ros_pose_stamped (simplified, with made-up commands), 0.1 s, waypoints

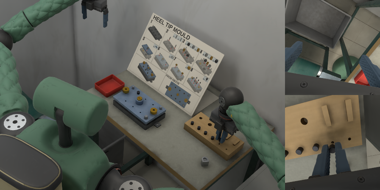R 568 -335 68, 0 0 -100, -24 -97 0, 12. L 797 452 190, 0 0 -100, 0 -100 0, 110. Camera -594 -631 1283, 65 37 -66, 54 -84 6
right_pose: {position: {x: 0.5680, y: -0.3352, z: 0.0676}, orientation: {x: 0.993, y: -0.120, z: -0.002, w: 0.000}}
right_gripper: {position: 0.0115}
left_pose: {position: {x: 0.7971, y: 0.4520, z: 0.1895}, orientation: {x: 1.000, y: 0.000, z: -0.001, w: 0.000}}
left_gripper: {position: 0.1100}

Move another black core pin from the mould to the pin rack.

right_pose: {position: {x: 0.5675, y: -0.3351, z: 0.0629}, orientation: {x: 0.993, y: -0.122, z: 0.001, w: 0.000}}
right_gripper: {position: 0.0000}
left_pose: {position: {x: 0.7971, y: 0.4517, z: 0.1896}, orientation: {x: 1.000, y: 0.000, z: -0.001, w: 0.000}}
